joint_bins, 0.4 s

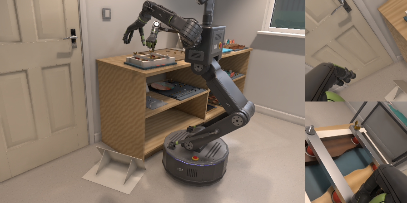R joints 89 34 -82 68 121 -82 -69, 529 -133 912, 0 0 -100, -22 98 0, 0, tips 21 44 80, 18 45 124, 6 43 75, -10 40 67, -22 39 60. L joints 67 121 -38 126 110 -72 14, 283 432 1057, 0 0 -100, -100 0 0, 96, tips 15 12 123, 21 -106 124, 4 -106 125, -13 -107 122, -28 -104 102. Torso joints 324. Base. Camera -586 1580 1254, 50 -78 -37, -83 -55 3

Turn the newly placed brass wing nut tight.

128 107 130 98 126 123 120 0 128 128 128 128 129 128 128 128 128 128 128 128 128 128 128 128 128 128 128 128 128 128 255 128 128 128 128 128 128 128 128 128 128 128 128 128 128 128 128 128 128 128
